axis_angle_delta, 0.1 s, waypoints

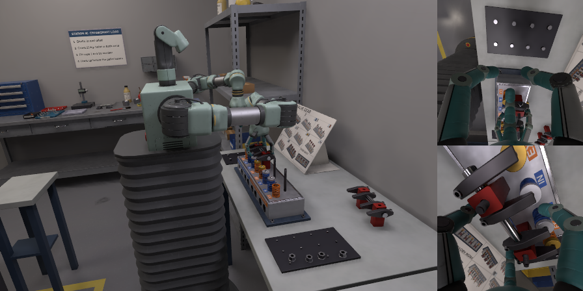R 424 113 145, 12 0 -99, -50 87 -6, 105, tips 0 -60 147, 49 29 147, -57 33 147. L 377 359 224, 0 0 -100, 82 57 0, 41, tips 0 28 146, 25 -14 146, -25 -14 147. Base. Camera 34 -1056 625, 15 93 -34, 98 -18 -6

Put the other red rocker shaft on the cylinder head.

right position: -0.1 0.1 0.0; rotation: 0.08 -1.00 0.04 0.8; gripper: 10.1; thumb: 0.0 0.2 0.0; index: 0.1 0.0 0.0; middle: 0.6 -0.3 0.0
left position: 0.0 -0.1 0.0; rotation: 0.05 -0.08 -1.00 0.4; gripper: 4.0; thumb: 0.0 -0.1 0.0; index: 0.0 0.0 0.0; middle: 0.1 0.0 -0.1
base: 0.0 0.0 0.0
